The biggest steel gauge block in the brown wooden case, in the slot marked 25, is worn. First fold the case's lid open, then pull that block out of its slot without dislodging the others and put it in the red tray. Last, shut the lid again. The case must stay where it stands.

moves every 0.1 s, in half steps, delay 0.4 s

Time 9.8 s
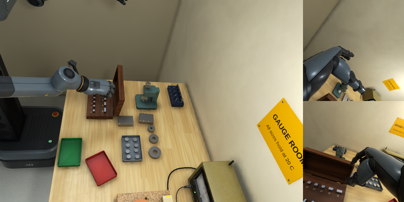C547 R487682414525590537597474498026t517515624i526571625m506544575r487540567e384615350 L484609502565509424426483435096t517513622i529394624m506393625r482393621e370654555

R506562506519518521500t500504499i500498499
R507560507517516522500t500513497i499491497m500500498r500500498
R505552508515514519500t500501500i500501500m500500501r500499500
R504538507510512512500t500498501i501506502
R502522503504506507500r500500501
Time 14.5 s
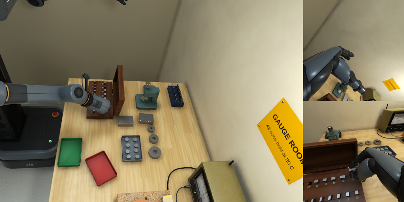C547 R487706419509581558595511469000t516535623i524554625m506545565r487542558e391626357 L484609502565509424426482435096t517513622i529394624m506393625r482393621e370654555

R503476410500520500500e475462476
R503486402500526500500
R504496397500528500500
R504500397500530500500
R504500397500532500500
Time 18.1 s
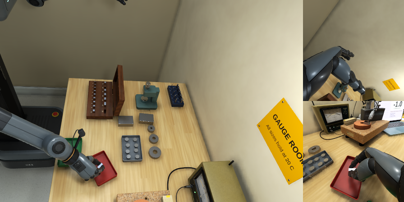C547 R491719345541581543560511421000t518535624i524555625m506544566r487542559e382631358 L484609502565509424426482435096t517513622i529394624m506393625r482393621e370654555

Rt501494500i501507500m500500501r500500501
Rt500490500i501512500m500500505r500499504
Rt499486500i501515500m500500506r500499505
Rt499483500i502517500m500500506r500499505
Rt499489500m500500504
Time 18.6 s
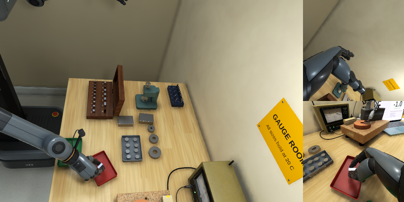C547 R491719345541581543560511421002t518532624i524558626m506544566r487542559e382631358 L484609502565509424426482435096t517513622i529394624m506393625r482393621e370654555

Ri501506499r500500502
hold
Rr500500501
hold
hold
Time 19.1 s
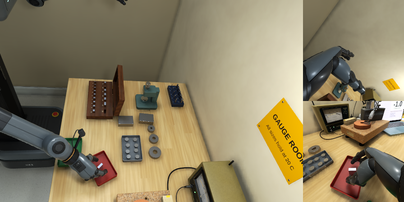C547 R491719345541581543560511421031t517513624i526578626m506544574r487540565e382631358 L484609502565509424426482435096t517513622i529394624m506393625r482393621e370654555

R500496500
R500472500
R500442500
R500418512496496498500
R500412529492490496500
R501426552487482494500
R503450570480476492500e481486493
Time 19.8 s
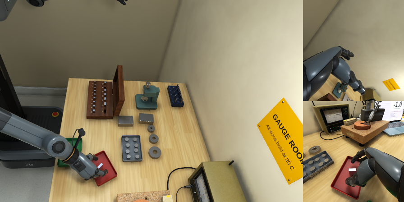C547 R492714345541581542560511421033t517512624i527580625m506544574r487540566e381626355 L484609502565509424426482435096t517513622i529394624m506393625r482393621e370654555

R505466578478472488500
R505474580480470487500
R505476580480472487500
R504476579479472490500
R504476579479472490500
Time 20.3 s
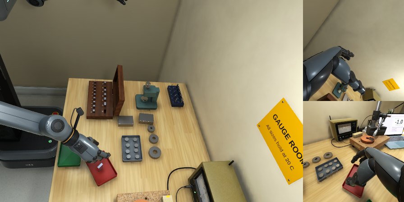C547 R492697355540583538569500428033t517512624i527580625m506544574r487540566e375618351 L484609502565509424426483435096t517513622i529394624m506393625r482393621e370654555

R504476579478472488500e503510505
R503478577478472488500e505508504
R504476579478472488500e509506503
R504476583481472489500e515508505
R505478585481472489500e521508503
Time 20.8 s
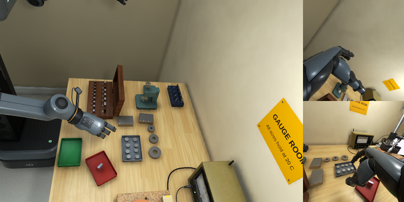C547 R493690376539586531584479450033t517512624i527580625m506544574r487540566e372623353 L484609502565509424426482435096t517513622i529394624m506393625r482393621e370654555

R505482588479472490500e528510506
R505486592478472488500e534510509
R508490600479474490500
R510494606479474490500
R511498608481474489500
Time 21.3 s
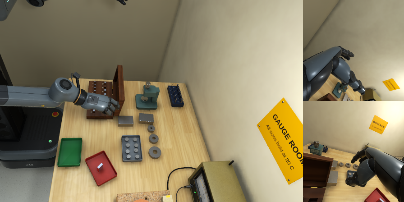C547 R494684398542588523590462479033t517512624i527580625m506544574r487540566e376625354 L484609502565509424426482435096t517513622i529394624m506393625r482393621e370654555

R510502603482476490500e552526528
R509502587486480493500e550520525
R507502565490486495500e536514522
R502500537496492498500
hold
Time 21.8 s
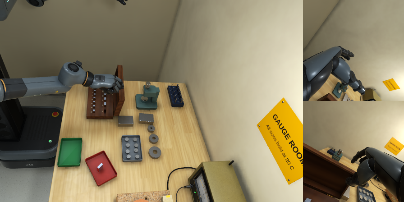C547 R497682425546587516587452510033t517512624i527580625m506544574r487540566e387630359 L484609502565509424426482435096t517513622i529394624m506393625r482393621e370654555

hold
R499500498500500500500
R503504501
R511516502499500506500
R518528505498500511500
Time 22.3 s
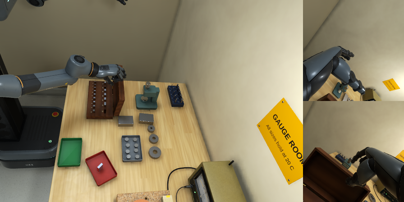C547 R499682440548587514583450524033t517512624i527580625m506544574r487540566e396633364 L484609502565509424426482435096t517513622i529394624m506393625r482393621e370654555

R516536506496500512500
R508538502497500509500
R496530498
R483518497
R471508495
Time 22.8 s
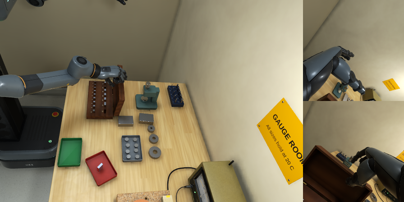C547 R501686440545589513585454524033t517512624i527580625m506544574r487540566e398634365 L484609502565509424426482435096t517513622i529394624m506393625r482393621e370654555

R463502495501500497500e473500489
R463500495
R466502496501500497500
R468502495501500497500
R465504497502500496500
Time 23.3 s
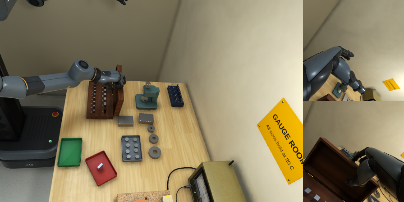C547 R498692440541591512587458525033t517512624i527580625m506544574r487540566e397636366 L484609502565509424426482435096t517513622i529394624m506393625r482393621e370654555

R451502508503500493500
R439500516504500488500e441516505
R440512511503500483500e434518509
R447530499505500482500e438516514
R453544495506500484500e454510511
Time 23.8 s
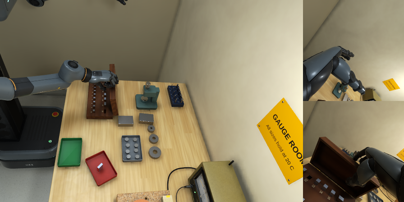C547 R489693439544589512586455525033t517512624i527580625m506544574r487540566e389636364 L484609502565509424426482435096t517513622i529394624m506393625r482393621e370654555

R460548493506500484500
R468548495505500485500
R473546496503498491500t500501499
R482538498502498496500
R484534498
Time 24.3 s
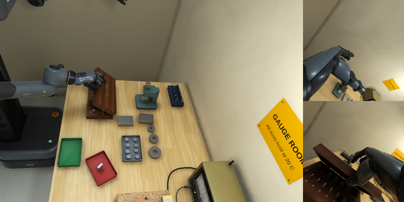C547 R473699440557581516578441522034t517511624i527580625m506544574r487540566e373640366 L484609502565509424426483435096t517513622i529394624m506393625r482393621e370654555

R487526499499500503500t500502500
R490520499498500504500
R494516499498500504500
R494514499499500506500
R497510499499500506500
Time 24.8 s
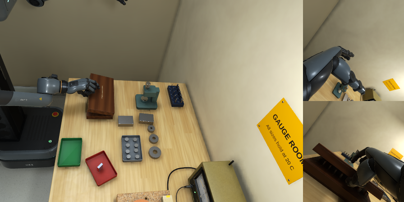C547 R468709439562576518574436521034t517512623i527580625m506544574r487540566e374641367 L484609502565509424426482435096t517513622i529394624m506393625r482393621e370654555

R498508501
R500506500499500503500
R497506499
R497504499
R494502499
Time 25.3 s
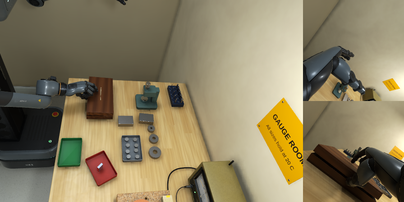C547 R466714439559579517576439522033t517512623i527580625m506544574r487540566e374642368 L484609502565509424426482435096t517513622i529394624m506393625r482393621e370654555

R486492497t500500501
R478484495t500499500
R483486497
R494494499
hold
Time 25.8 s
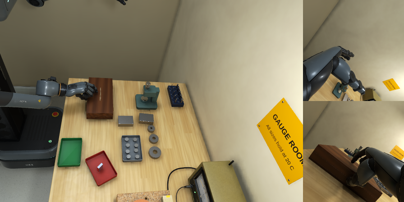C547 R465715439558580517577440522032t517513623i527580625m506544574r487540566e374642368 L484609502565509424426482435096t517513622i529394624m506393625r482393621e370654555

hold
R498466489t500497500i500503500
R496430476501500497500t500492500i501508500
R495418463t500487500i501514500
R493422452501500494500t500483500i501516500
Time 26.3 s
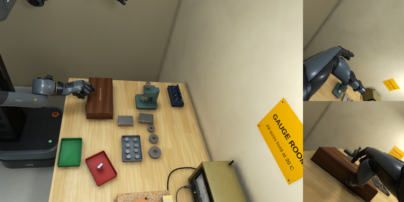C547 R462713438558580517577440522033t517512623i527580625m506544574r487540566e371640366 L484609502565509424426482435096t517513622i529394624m506393625r482393621e370654555

R494426447t500483499i501515500
R495430446502500496500t500488498i501511499
R496442454501500494500
R497456466
R498476482
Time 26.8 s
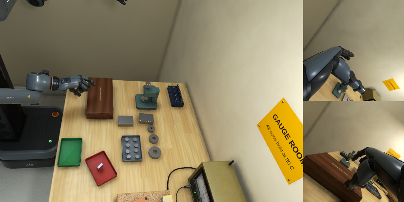C547 R461697431559579517576438522053t516499624i528594625m506544574r487540566e367629358 L484609502565509424426483435096t517513622i529394624m506393625r482393621e370654555

R498492494
hold
hold
hold
hold
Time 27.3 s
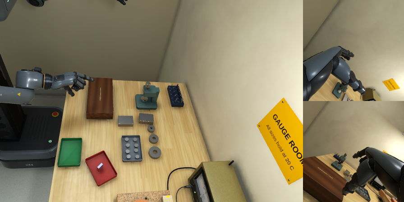C547 R460683420561577518574436522070t516488622i529605624m506544574r487540566e367613349 L484609502565509424426482435096t517513622i529394624m506393625r482393621e370654555

hold
hold
hold
hold
hold
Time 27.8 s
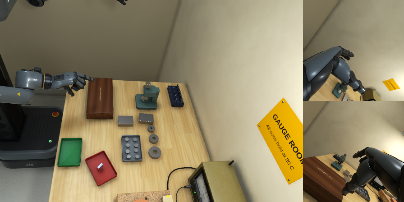C547 R460683420562577518574436521070t516487622i529605624m506544574r487540566e367613349 L484609502565509424426482435096t517513622i529394624m506393625r482393621e370654555

hold
hold
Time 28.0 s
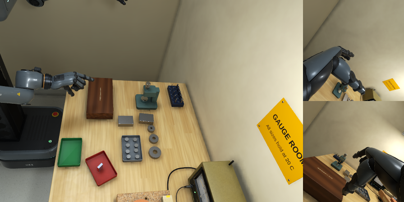C547 R460683420562577518574436521070t516487622i529605624m506544574r487540566e367613349 L484609502565509424426482435096t517513622i529394624m506393625r482393621e370654555

hold
hold
hold
hold
hold
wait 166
done
